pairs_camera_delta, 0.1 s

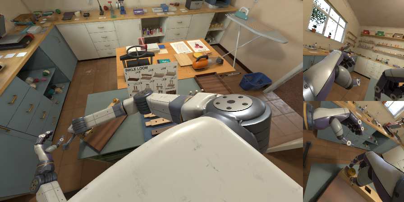R -439 211 649, -4 58 81, -95 -27 15, 14, tips 5 27 125, 26 67 126, 7 45 69, -10 42 62, -22 41 55. L -553 198 597, 12 -60 79, 79 54 29, 46, tips 15 -16 124, 20 -77 125, 4 -77 125, -13 -78 121, -28 -80 109. Base. Camera 1611, 0 -56 -83

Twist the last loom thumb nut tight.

R: position x=+0 y=+0 z=+0 grip=-11 thumb thumb_x=-4 thumb_y=+9 thumb_z=-1 index index_x=+4 index_y=-9 index_z=-1 middle middle_x=+0 middle_y=+0 middle_z=+0 ring ring_x=+0 ring_y=+0 ring_z=+0 little little_x=+0 little_y=+0 little_z=-1 | L: position x=+0 y=+0 z=+0 grip=+1 thumb thumb_x=+0 thumb_y=+0 thumb_z=+0 middle middle_x=+0 middle_y=+0 middle_z=+0 ring ring_x=+0 ring_y=+0 ring_z=+0 little little_x=+0 little_y=+0 little_z=+1 | base forward=+0 left=+0 turn_left=+0.0
